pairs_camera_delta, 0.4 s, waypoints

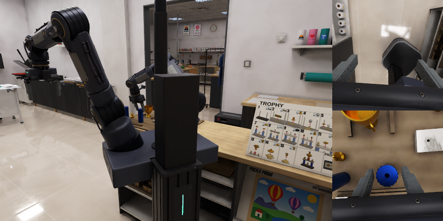R -189 -8 1492, 20 83 53, 83 15 -54, 51. L -547 -69 914, 0 96 27, 58 -22 79, 110. Base. Camera 1361, 0 -96 -27

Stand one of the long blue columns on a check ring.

R: position x=+1 y=+9 z=+2 rotation rx=+0.0 ry=+0.0 rz=+0.1 | L: position x=+0 y=+0 z=+0 | base forward=+0 left=+0 turn_left=+0.0
